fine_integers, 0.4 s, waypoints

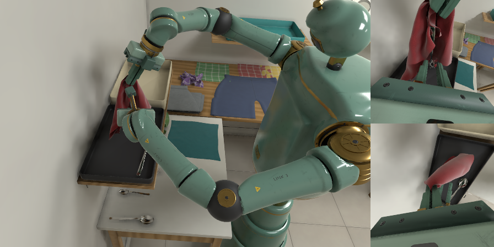R 609 -46 565, 50 12 -86, -75 -44 -50, 3. L 603 -17 458, 28 -83 -48, -96 -25 -12, 22. Base. Camera 428 645 1028, 0 -74 -68, -100 -4 5
60881,-4560,56462,-23212,13973,-5365,284,60332,-1720,45807,17815,-14876,11695,2203,0,0,0

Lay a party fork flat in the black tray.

60882,-4583,56495,-23204,13973,-5372,333,61953,-5437,43931,18637,-13087,10824,2203,13,1,0
